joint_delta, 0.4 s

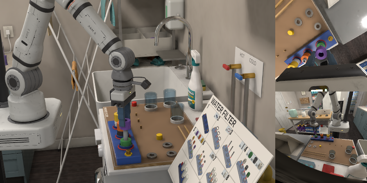R joints 31 20 117 0 44 -8, 448 -233 145, 0 0 -100, -39 -92 0, 38. Torso joints 525. Base. Camera 450 -1549 708, 3 94 -33, 100 -5 -3

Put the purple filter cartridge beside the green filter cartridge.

R499516509500474501462 B500500500
